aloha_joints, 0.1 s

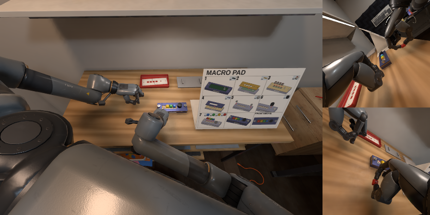R joints 25 3 -76 105 -13 -102 80, 368 144 43, 0 0 -100, 100 1 0, 4, tips 17 30 107, 25 58 108, 6 45 63, -14 43 56. L joints 69 97 -122 112 27 36 31, 450 287 58, 19 -36 -91, -43 81 -41, 0, tips 34 -48 86, 23 -37 119, 6 -44 75, -13 -40 67. Torso joints 635. Head 22 56. Camera 116 27 597, 52 21 -83, 37 -93 0
[1.199, 1.697, -2.131, 1.950, 0.472, 0.627, 0.539, 0.00, 0.034, -0.048, 0.086, 0.023, -0.037, 0.119, 0.006, -0.044, 0.075, -0.013, -0.040, 0.067, 0.433, 0.046, -1.325, 1.832, -0.225, -1.778, 1.393, 0.05, 0.017, 0.030, 0.107, 0.025, 0.058, 0.108, 0.006, 0.045, 0.063, -0.014, 0.043, 0.056, 0.635, 0.382, 0.978]

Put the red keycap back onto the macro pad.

[1.200, 1.698, -2.132, 1.951, 0.470, 0.627, 0.541, 0.00, 0.026, -0.046, 0.082, 0.024, -0.047, 0.124, 0.006, -0.044, 0.075, -0.013, -0.040, 0.067, 0.475, 0.058, -1.290, 1.813, -0.182, -1.738, 1.362, 0.00, 0.018, 0.036, 0.105, 0.024, 0.053, 0.106, 0.006, 0.045, 0.063, -0.013, 0.042, 0.057, 0.634, 0.382, 0.978]
